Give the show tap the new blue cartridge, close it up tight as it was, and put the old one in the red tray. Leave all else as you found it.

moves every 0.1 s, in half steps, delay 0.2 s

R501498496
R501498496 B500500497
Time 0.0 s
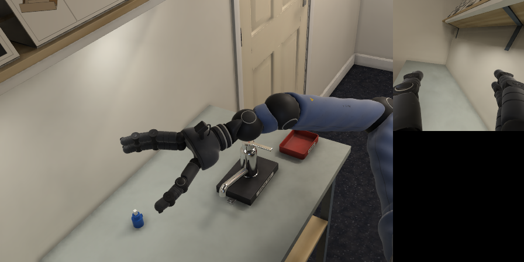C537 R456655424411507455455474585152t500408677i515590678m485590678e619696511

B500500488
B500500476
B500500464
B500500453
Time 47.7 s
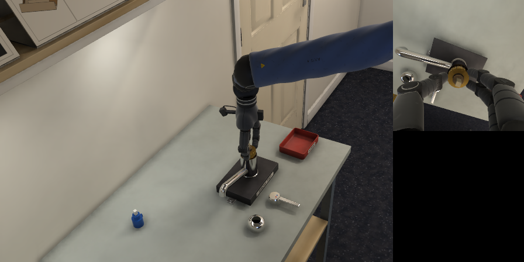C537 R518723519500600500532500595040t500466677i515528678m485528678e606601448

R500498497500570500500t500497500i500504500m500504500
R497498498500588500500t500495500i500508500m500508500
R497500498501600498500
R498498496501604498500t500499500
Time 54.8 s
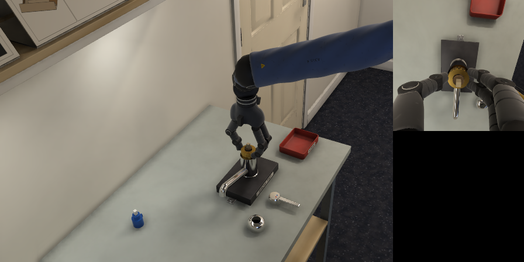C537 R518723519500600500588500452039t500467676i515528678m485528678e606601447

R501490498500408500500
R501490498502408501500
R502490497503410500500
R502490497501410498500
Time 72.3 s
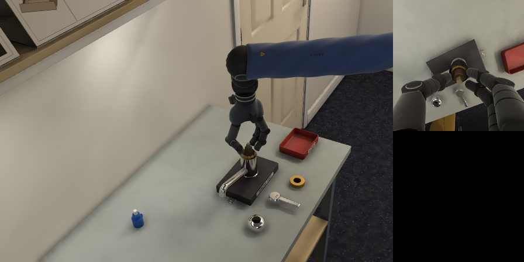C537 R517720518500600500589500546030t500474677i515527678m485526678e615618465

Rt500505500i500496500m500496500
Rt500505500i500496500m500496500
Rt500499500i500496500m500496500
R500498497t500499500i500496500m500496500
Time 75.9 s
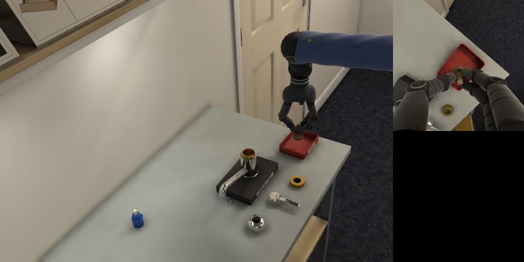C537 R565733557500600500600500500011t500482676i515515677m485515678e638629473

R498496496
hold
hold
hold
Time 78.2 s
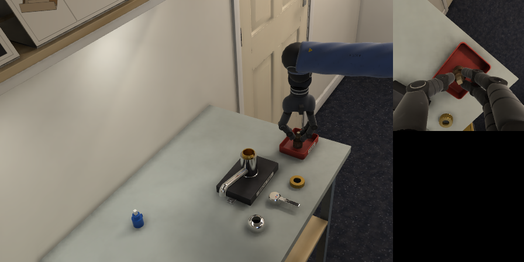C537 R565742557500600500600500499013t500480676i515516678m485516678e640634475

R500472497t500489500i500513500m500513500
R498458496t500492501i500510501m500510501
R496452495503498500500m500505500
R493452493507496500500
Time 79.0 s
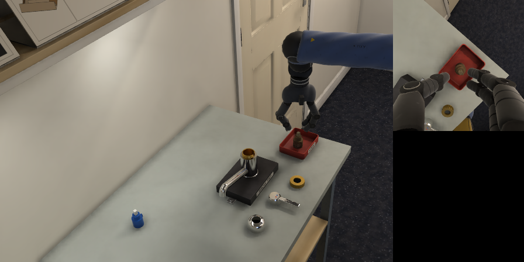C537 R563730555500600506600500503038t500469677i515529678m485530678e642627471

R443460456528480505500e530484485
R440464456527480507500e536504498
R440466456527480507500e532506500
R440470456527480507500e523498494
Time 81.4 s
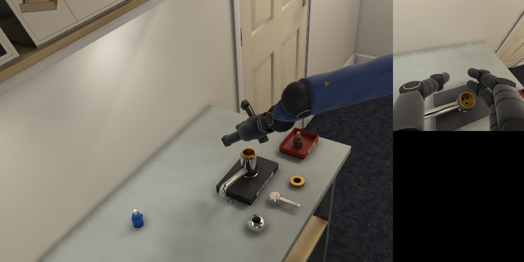C537 R505709519454565561580500560038t500469677i515530678m485530678e648619467

B500500533
hold
R502496497
hold
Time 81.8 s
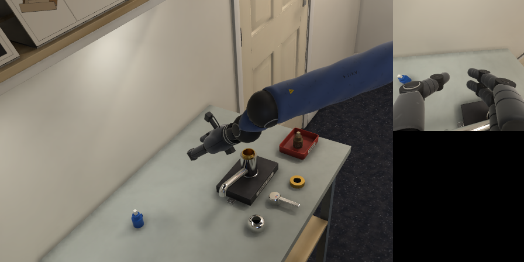C537 R479709507446564555571500570038t500469677i515530678m485530678e629619473

hold
R495496497
R493486493498498496500
R485480487495496494500
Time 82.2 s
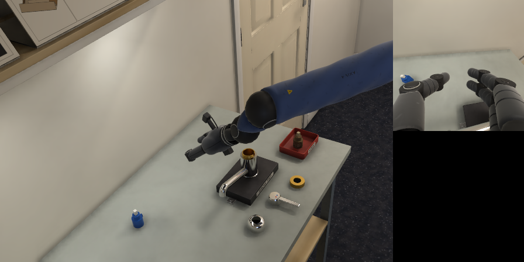C537 R478709507446564554571500570038t500469677i515530678m485530678e628619474

R466484479490492490500
R450496470486488485500
R439506465485484480500
R433510460483482479500e421494491
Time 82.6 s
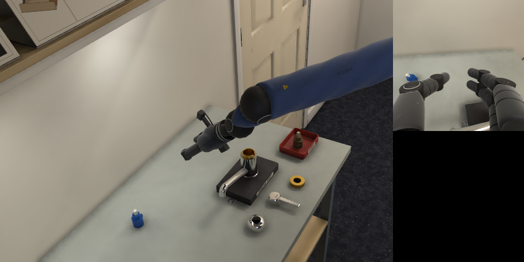C537 R474706504447569550569500573038t500469677i515530678m485530678e624618473

R431514459482482477500
R433516460483482476500
R433518460486482475500
R433520460486482475500
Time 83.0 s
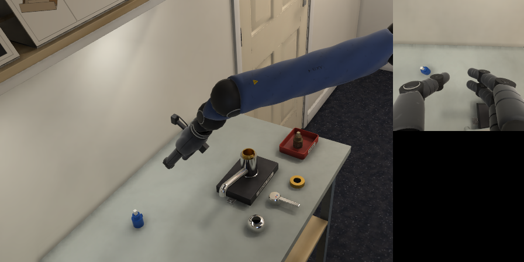C537 R460709496454582533559500581038t500469677i515530678m485530678e607616470

R433524460486484475500
R433526460487484474500
R434530461488482472500
R436532463489482473500
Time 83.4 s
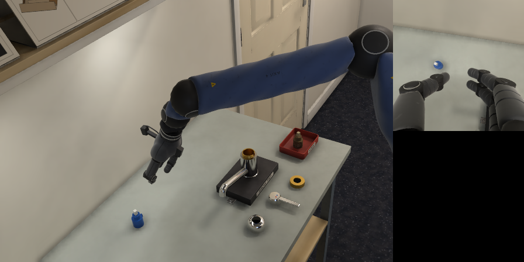C537 R446715487467593518547500588038t500469677i515530678m485530678e584617465

R441534466490484476500
R450534470493486478500
R460532477497488481500
R471532482497490483500
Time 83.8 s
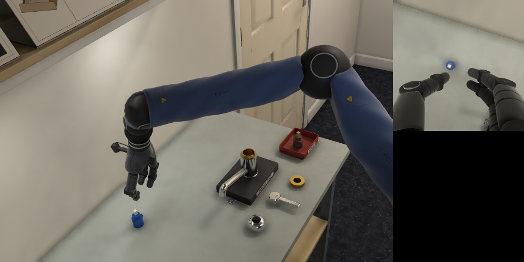C537 R432723479485599505535501594038t500469677i515530678m485530678e556622454

R482528487496492488500
R490520493499494492500
R498510496
R501502496501500498500
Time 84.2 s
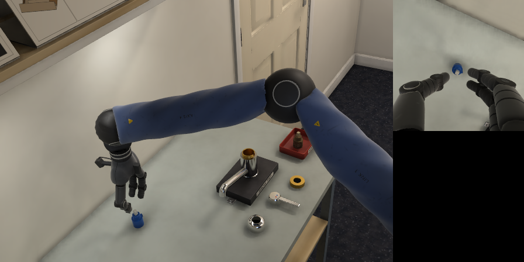C537 R426731475498600500527501596038t500469677i515530678m485530678e538627443

hold
hold
R502514494
R504530491
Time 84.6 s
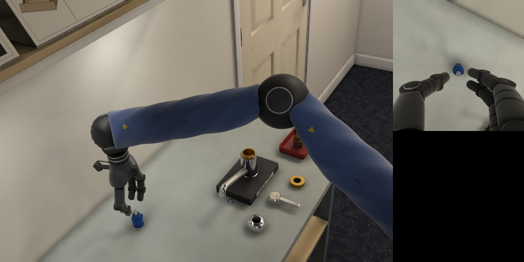C537 R425732475500600500526500596038t500469677i515530678m485530678e535629442

R503540492
R501538496
R501530496
R501518496
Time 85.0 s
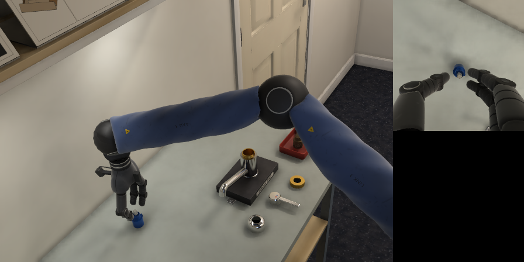C537 R426738474500600500526500596038t500469677i515530678m485530678e535631444

R501506496
R501500496
R500498497
hold
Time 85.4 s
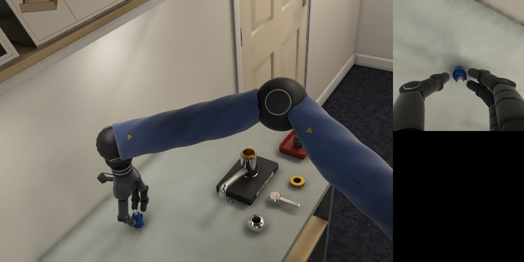C537 R426743474500600500526500596038t500469677i515530678m485530678e535633446

Rt500505499i500496500m500497500
Rm500496500
Rt500505500i500496500m500496500
Rt500504500i500496500m500496500
Rt500504500i500496500m500496500
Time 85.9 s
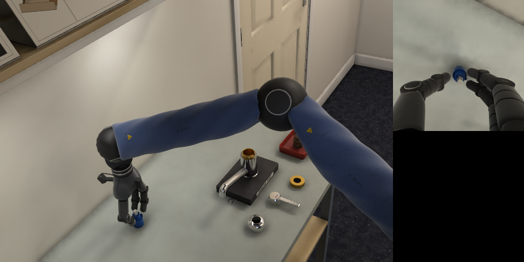C537 R426743474500600500526500596033t500472676i515527678m485528678e535633446

Rt500505500i500496500m500496500
Rt500504500i500496500m500496500
Rt500504500i500496500m500496500
Rt500504500i500496500m500496500
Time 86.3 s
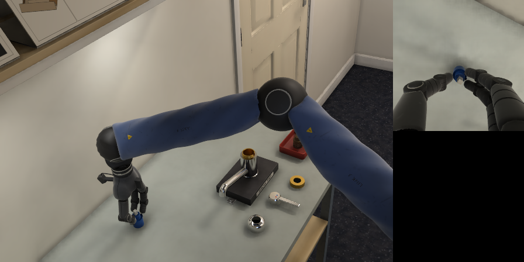C537 R426743474500600500526500596024t500477676i515523678m485523678e535633446

Rt500504500i500496500m500496500
Rt500501500i500496500m500496500
Ri500499500m500499500
Rt500509497i500494498m500494498
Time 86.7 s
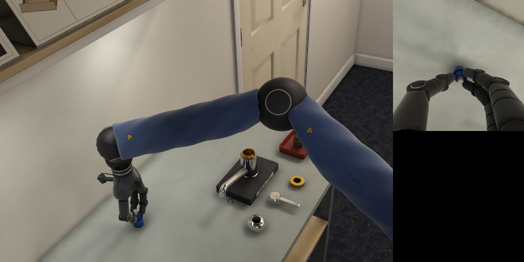C537 R426743474500600500526500596016t500481677i515519678m485519678e535633446

Rt500518492i500489495m500488495
Rt500523489i500484493m500483493
Rt500521490i500484493
Ri500483493m500483493
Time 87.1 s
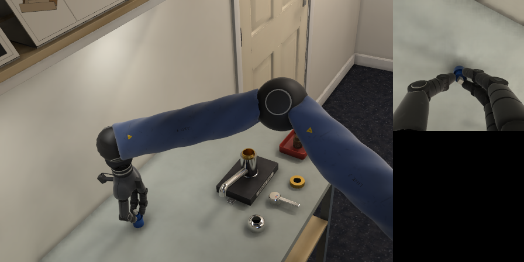C537 R426743474500600500526500596012t500483676i515517678m485518678e535633446

hold
hold
R501482498
R504464498500504500500
R520452507500514500500
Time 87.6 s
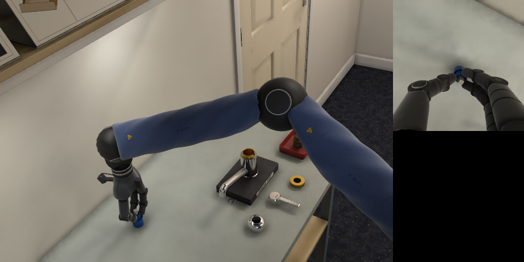C537 R426743474500600500526500596011t500484675i515516677m485518677e535633446

R539450517500522500500
R560448530500530500500
R576450534498534499500
R585456540498536499500
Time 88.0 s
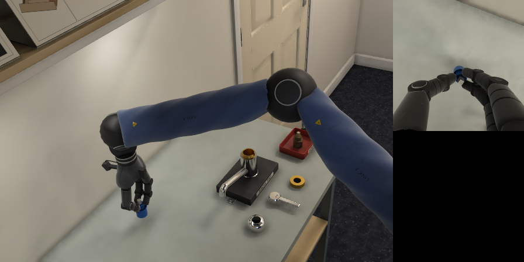C537 R432733477499600500538500592011t500484675i515516677m485518677e540628447

R586460541500536497500
R587464539500536497500
R587466539500538500500
R591468541500538500500
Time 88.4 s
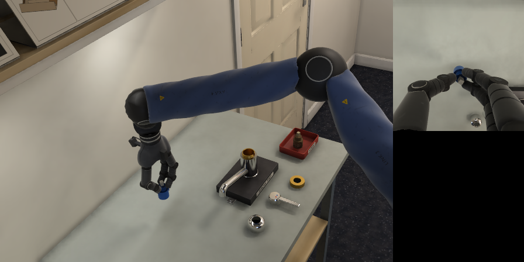C537 R450724486500600500562500579011t500484675i515516677m485518677e557622455

R592470542500536497500
R589472540500536497500e565480511
R588472542498536499500e567470503
R591472541498536499500
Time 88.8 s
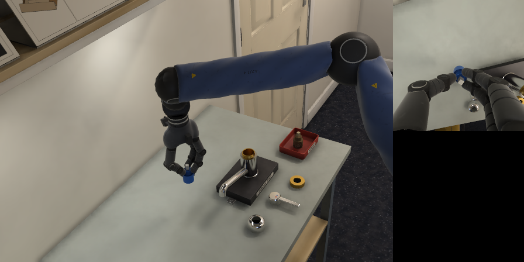C537 R470718496499600500581500558011t500484675i515516677m485518677e576618463

R592476542501538498500
R591480544501538498500
R590478543500536497500e564498513
R585480540498534499500e557482496
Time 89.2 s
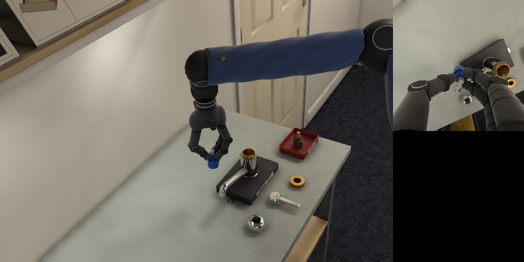C537 R491713506499600500595500532011t500484675i515516677m485518677e594614466

R578484535501532498500e552484495
R567488530501526498500e544498504
R555496526501522498500e536506511
R541502519501518498500e525508510
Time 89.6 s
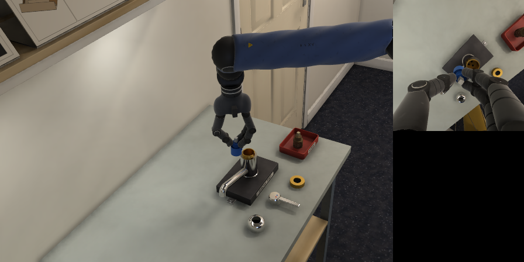C537 R509709515500600500600500508011t500484675i515516677m485518677e609611466

R528504509500512500500
R513502502
hold
R498496496500500497500
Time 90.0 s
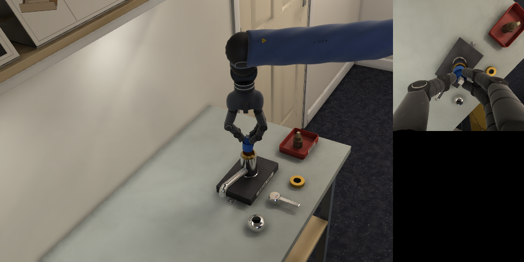C537 R517710519499600500600501496011t500484675i515516677m485518677e617612468

hold
hold
R501498498
R500502497501502498500
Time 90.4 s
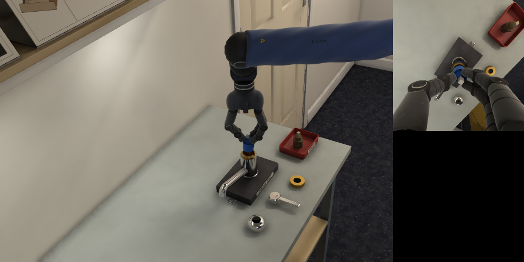C537 R517710519500600500600500496011t500484675i515516677m485518677e616612468

R498506496501502496500
R495508497501502496500
R497508498501502496500
R500506497500502497500
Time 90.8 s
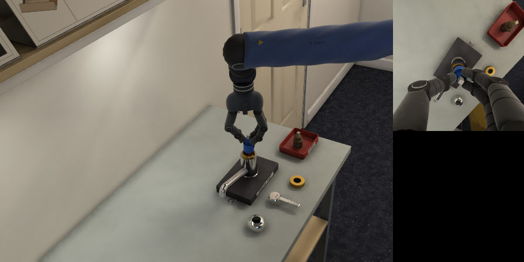C537 R517712519502600500600498495011t500484675i515516677m485518677e615612468

R500506497501502498500
R500508497501502498500
R498508496
R500510497
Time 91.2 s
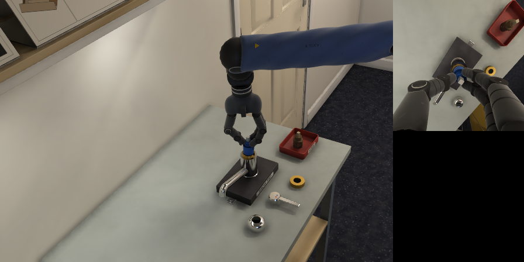C537 R517714519504600500600496493010t500484675i515516677m485518677e613613468

R500508497
R500508497
R500508497
R500508497
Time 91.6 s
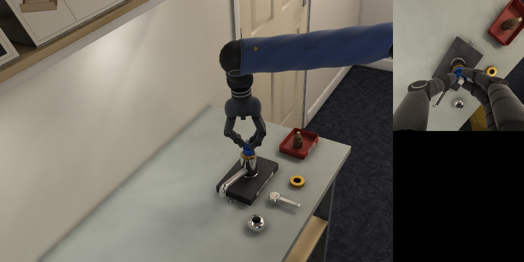C537 R517716519504600500600496493010t500484675i515516677m485518677e612614469

R500508497
R500508497
R500508497
R500508497
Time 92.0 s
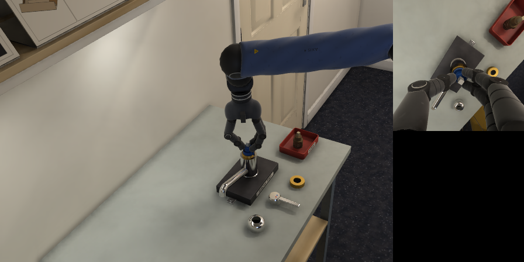C537 R517719519505600500600495493010t500484675i515516677m485518677e612615470

R500506497m500482493
hold
R500504497
hold
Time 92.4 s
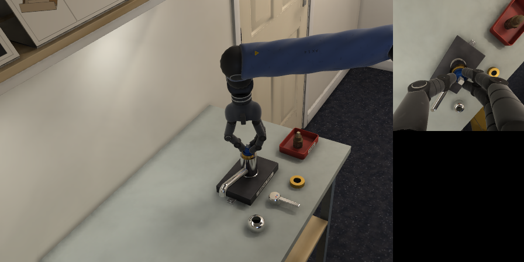C537 R517720519504600500600496493010t500484675i515516677m485518677e613616471

hold
R500502497t500510496i500492497m500491497
R500498497t500499500i500499500m500499500
R500496497t500498500i500501500m500501500
R500496497t500498500i500503500m500503500
R500492497t500497500i500504500m500504500
R500486497t500491500i500509500m500508500
R500472497t500482500i500518500m500518500
R501458496t500481501i500518500m500517500
R502452494500496500500
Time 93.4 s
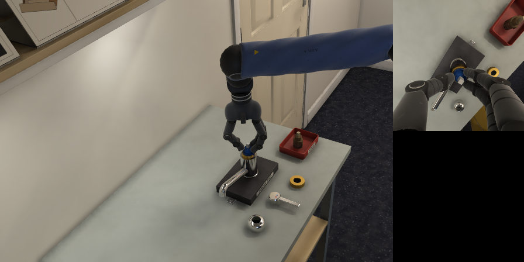C537 R517719519504600500600496493021t500479676i515521678m485523678e613615470

R506456495500490500500m500505500
R523464492500484500500
R542474488500476500500t500499500e536480486
R560492484500470500500e556486490
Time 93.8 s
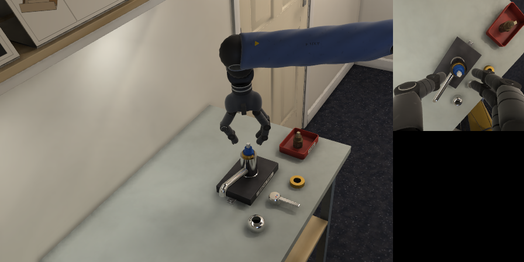C537 R517710519504600500600496497056t500460677i515539678m485539678e613611467

R566504478499466502500e570496498
R568518479499466502500
R565528480499466502500
R563536480499466502500
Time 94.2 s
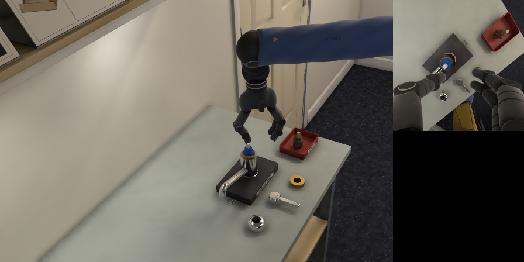C537 R529708516503600501598496518057t500460677i515539678m485539678e626608464

R557540481499464502500
R553546483499464502500
R549550483497466500500
R543556484498466499500e548546526
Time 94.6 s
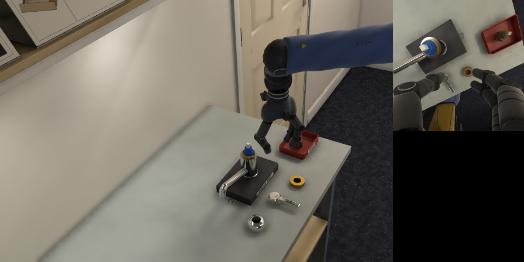C537 R543716512502600501590498544057t500460677i515539678m485539678e642610465

R538560487500466500500e546554532
R530562492499468502500
R521558490499470502500
R511550491499474502500e517542524
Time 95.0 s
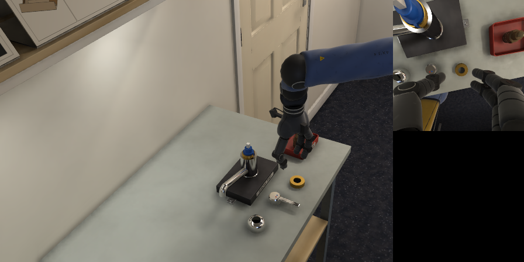C537 R553729510501600501575498566057t500460677i515539678m485539678e654619469

R506540495499478502500e515552530
R504532498500484500500e508540523
R502522497500488500500
R499508494
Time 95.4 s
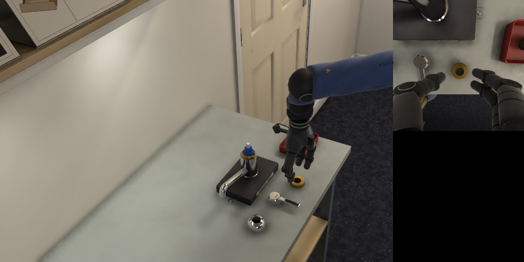C537 R556741509500600500560500580057t500460677i515539678m485539678e658627474

hold
hold
hold
hold
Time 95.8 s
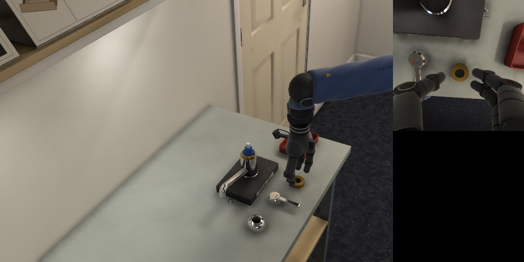C537 R557744509500600500555500583057t500460677i515539678m485539678e658629475

R500514500
R499530502
R500532500
R500520497
R501508496
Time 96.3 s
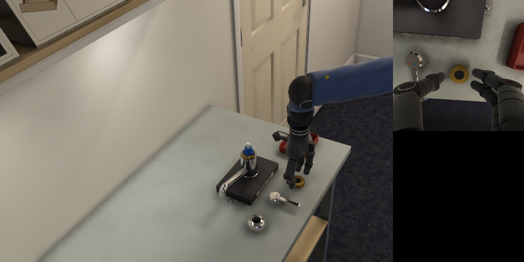C537 R557748509500600500556500583057t500460677i515539678m485539678e658631477

hold
hold
Rt500504500i500497500m500496500
Rt500505500i500496500
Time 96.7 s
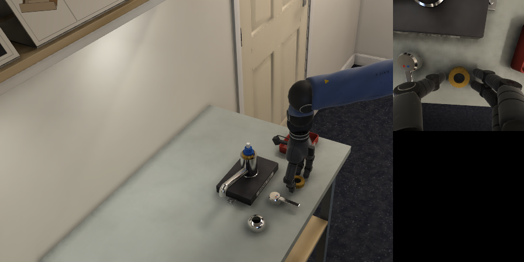C537 R557751509500600500556500583057t500460677i515539677m485539678e658633477

Rt500505500m500496500
Rt500505500i500496500m500496500
Rt500505500i500496500m500496500
Rt500505500i500496500m500496500
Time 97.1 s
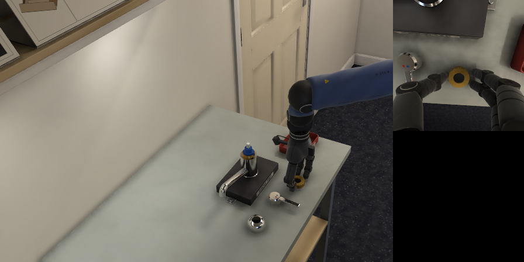C537 R557751509500600500556500583050t500464677i515536678m485536678e658633477

Rt500505500i500496501m500496501
Rt500501500i500501501m500496501
Rt500501499i500500501m500499500
Rt500510497i500494498m500494498
Rt500519494i500487496m500488496
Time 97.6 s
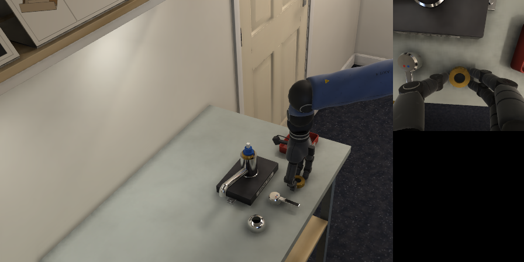C537 R557751509500600500556500583043t500467677i515533678m485532678e658633477

Rt500525492i500481495m500482495
Rt500523492
Ri500482495m500481495
hold
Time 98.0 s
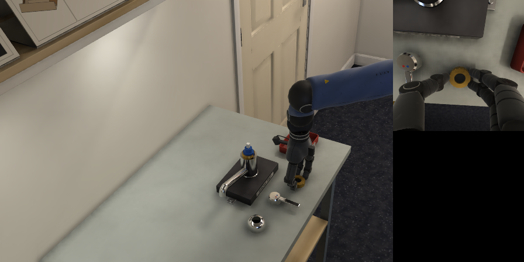C537 R557751509500600500556500583039t500470676i515532678m485532678e658633477

hold
R500484497
R498468499500498500500
R493446500500494500500
R486430500500492500500e490468483
R472420502500490500500e472458481
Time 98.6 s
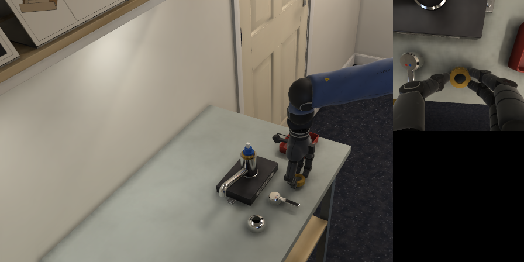C537 R557748510500600500555500583039t500470676i515532678m485532678e658632477

R458414507500488500500
R448416512500486500500
R440420512501486498500
R432426514501486498500
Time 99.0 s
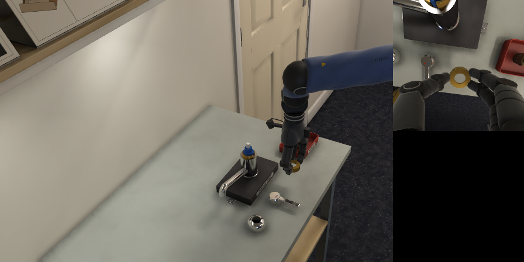C537 R551732511500600500548500587039t500470676i515532678m485532678e653623472

R426430515500486500500
R426440515500486500500e417470486
R426448515500488500500e415474485
R430464512503490500500
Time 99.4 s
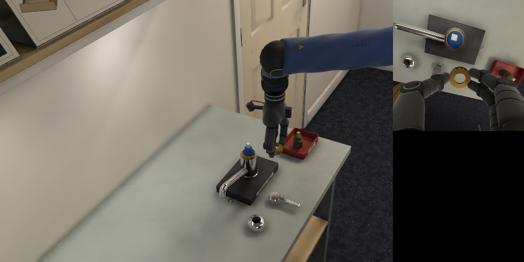C537 R537716514500600500539500592039t500470676i515532678m485532678e638614469

R439480511503490500500
R455502508502492501500
R472522505502494501500
R487528501
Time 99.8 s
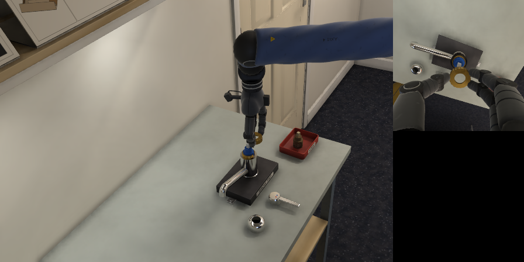C537 R521708517501600500530500595039t500470676i515531678m485532678e620610466

R497524498
R501512496
hold
hold
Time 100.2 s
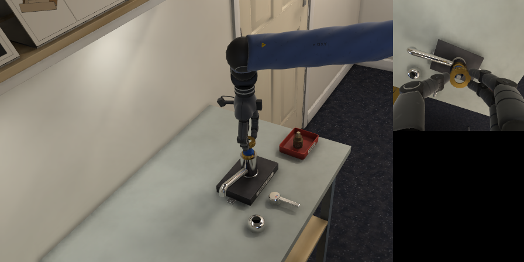C537 R517714519500600500528500596039t500470676i515531678m485532678e617612468

hold
R500498497
R500502497
R501504496
